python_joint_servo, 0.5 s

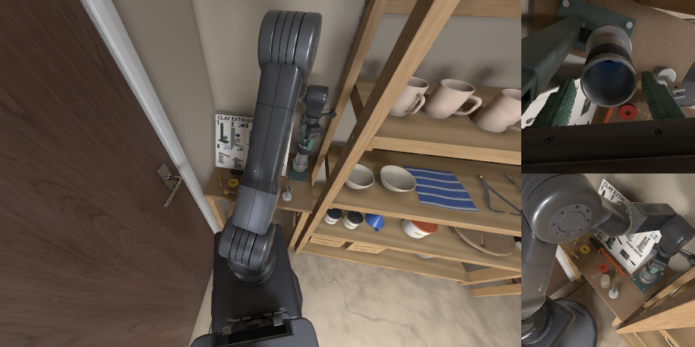R joints 28 42 77 0 60 -122, 508 -312 245, 0 0 -100, -100 -8 0, 69. Torso joints 498. Camera -93 -12 794, 62 -9 -78, -14 -99 0
arm.servo_j([0.487, 0.734, 1.352, -0.002, 1.050, -2.133])
arm.gripper.move(0.069)
torso.move(0.498)

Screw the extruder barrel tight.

arm.servo_j([0.486, 0.737, 1.349, -0.001, 1.054, -2.127])
arm.gripper.move(0.048)
